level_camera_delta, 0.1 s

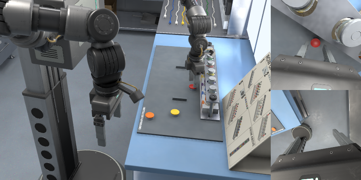R -69 596 672, 0 100 0, -28 0 -96, 110. L 270 864 1288, 0 100 0, 20 0 -98, 49. Base. Camera 915, 0 58 82, 100 0 0

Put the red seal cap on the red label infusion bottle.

R500500500 L500512501 B500500500
